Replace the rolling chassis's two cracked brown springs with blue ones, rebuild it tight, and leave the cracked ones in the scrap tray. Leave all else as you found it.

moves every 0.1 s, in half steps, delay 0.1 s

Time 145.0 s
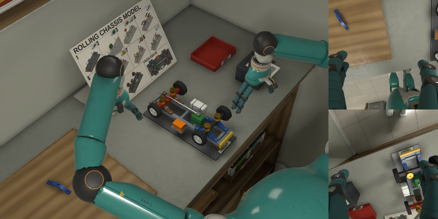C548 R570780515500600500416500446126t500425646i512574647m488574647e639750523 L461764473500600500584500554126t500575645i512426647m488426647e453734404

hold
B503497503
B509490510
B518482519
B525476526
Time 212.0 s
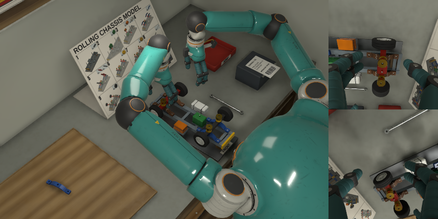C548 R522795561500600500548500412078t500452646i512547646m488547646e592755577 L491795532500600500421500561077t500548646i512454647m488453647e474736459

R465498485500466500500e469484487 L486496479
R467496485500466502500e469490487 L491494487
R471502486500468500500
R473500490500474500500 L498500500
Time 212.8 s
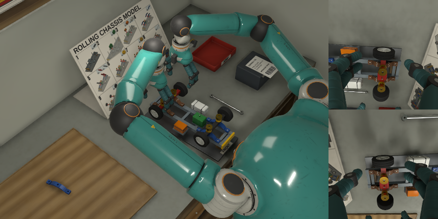C548 R510794556500600500579500439078t500452646i512547646m488547646e581752573 L488794527500600500421500561079t500549646i512453647m488452647e471735454

hold
hold
R500506500 L500504500
R502510500 L500508500
R502516502 L500516502
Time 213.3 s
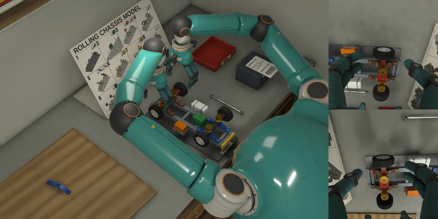C548 R510794556500600500579500439078t500452646i512547646m488547646e581753573 L488795527500600500421500561079t500549646i512453647m488452647e471735454

R502520502 L498520502
R502526502 L498524502
R500528502500502500500 L498526500
R500528502 L500528500500502500500
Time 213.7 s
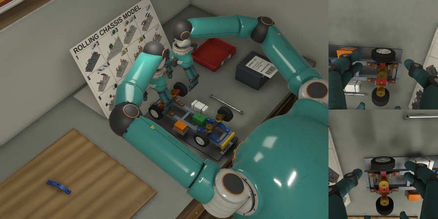C548 R510799556500600500579500439078t500452646i512547646m488547646e582755573 L488799528500600500421500561079t500549646i512453647m488452647e470737455

R500526500 L500528500
R500526500 L500526500
R502524500 L500524500
R502518500 L498518500
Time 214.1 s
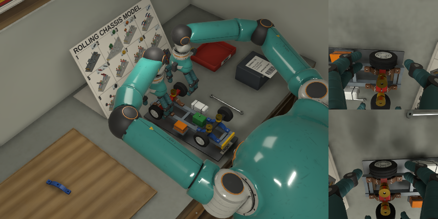C548 R510805556500600500579500438078t500452646i512547646m488547646e582758574 L487805528500600500422500562079t500549646i512453647m488452647e469740456

R500512502 L498512500
hold
R500502500
hold
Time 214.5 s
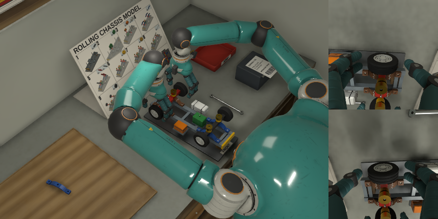C548 R510808556500600500579500438078t500452646i512547646m488547646e582760574 L487807528500600500422500562079t500549646i512453647m488452647e469741456

hold
Rt500504500i500495500m500495500 Lt500495500i500504500m500503500
R498500500t500512500i500488500m500488500 Lt500488500i500512500m500511500
R498502500i500488500m500488500
Rt500510500i500488500m500488500 Lt500491500i500512500m500511500
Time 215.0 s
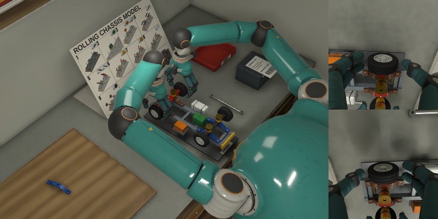C548 R510808556500600500579500438065t500458646i512540646m488540646e582760574 L487807528500600500422500562066t500542646i512459647m488458647e469741456

Rt500502500i500497500m500497500 Lt500498499i500502499m500502499
Rt500510498i500492499m500492499 Lt500489498i500509499m500508499
R498500500t500521495i500485497m500485497 Lt500479495i500516497m500515497
Rt500527492i500479495m500480495 Lt500473492i500522495m500521495
hold
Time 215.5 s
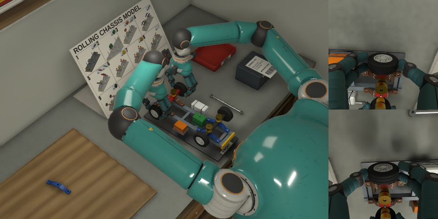C548 R510808556500600500579500438052t500465645i512535646m488534646e582760574 L487807528500600500422500562052t500534645i512466647m488465647e469741456

Rt500527492i500476495m500477495 Lt500472491i500523494m500522494
Lt500473492m500522495
Lt500474492
Rm500478495 Li500522495m500521495
R500500500500500500500
Rt500526492i500478494m500479495
hold
hold
Rt500525493i500478495m500480495
Lt500475493i500521495m500520496
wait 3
R500500502
L498500498
hold
R502500502
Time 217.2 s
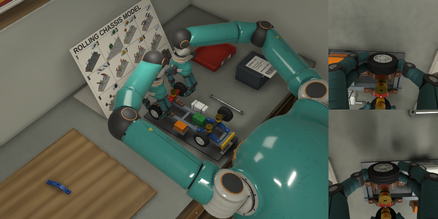C548 R510808556500600500579500438051t500466645i512534647m488533646e582760574 L487807527500600500422500562050t500533645i512467646m488466646e469741456

hold
Lt500476493
Li500520495
hold
L498500498
R502500504
L496500498
R504500504
Lt500477494i500517497
Lt500480495i500505499m500518496
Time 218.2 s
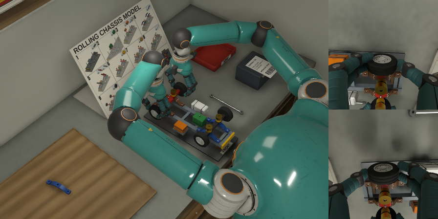C548 R510808556500600500579500438051t500466645i512534647m488533646e582760574 L487807527500600500422500563045t500532645i512475645m488464647e469741455

Lt500484496i500501500m500515497
Lt500488498i500498501m500513498
Lt500491498i500498501m500512498
R502500500 L502500500t500492498m500511498
R500500498 L506500503i500498500
R500500498 Lt500492498m500513498
R500500498 Lm500515498
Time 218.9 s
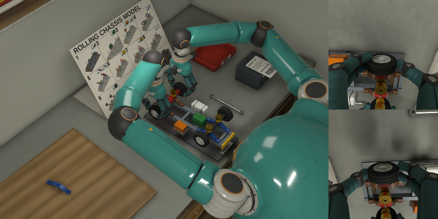C548 R510808556500600500579500438051t500466645i512534647m488533646e582760574 L487807527500600499422500563047t500532645i512473646m488463647e469741456

hold
Lt500490498i500499500m500516497
Rt500525493i500479495m500481496 Lt500488498i500501501m500518497
hold
Rt500519495i500484496m500486497 Lt500491498i500501500m500513498
Rt500507499i500494499m500495499 Lt500497499i500500499m500504499
Rt500499500i500501500m500501500 Lt500501500i500499499m500499500
Rt500498500i500502500m500502500 Lt500502500i500497500m500498500
Rt500497500i500503500m500504500 Lt500503500i500496500m500497500
Rt500497500i500504500m500505500 Lt500504500i500494500m500496500
Rt500491500i500509500m500510500 Lt500511500i500481501m500489500
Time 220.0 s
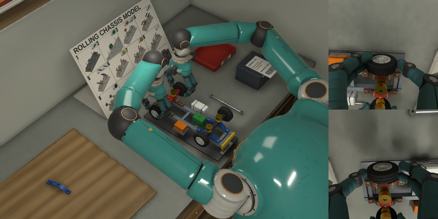C548 R510808556500600500579500438057t500462645i512537646m488535646e582760574 L487807527500600499422500562051t500535645i512473645m488460646e469741456

Rt500492500 Lt500510500i500477501m500492500
Rt500495500 Lt500508500i500476501m500497500
Li500484500m500502500
Li500499500
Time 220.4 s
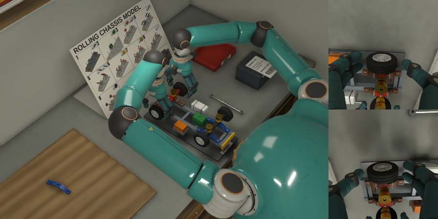C548 R510808556500600500579500438073t500454645i512544647m488544646e582760574 L488807528500600500422500562076t500545645i512451646m488453647e469741456

Li500506500
hold
R500494500
R500486500e500486500
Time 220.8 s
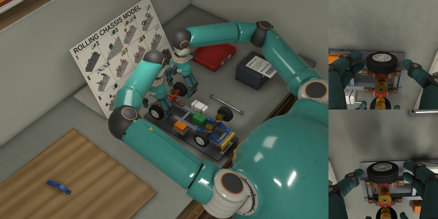C548 R510808556500600500579500438073t500454645i512545646m488544646e582760574 L487807528500600500422500562075t500546645i512453646m488455647e469741456

R502476500
R502472502 Li500501500
R500466502
R500468500
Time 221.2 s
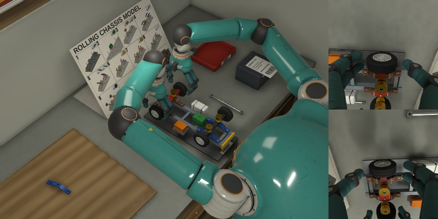C548 R510803556500600500579500438073t500454645i512545646m488544646e582757574 L488807528500600500422500562074t500546645i512454646m488455647e469742456

R500468496500502500500
R502472496
R502484498
hold
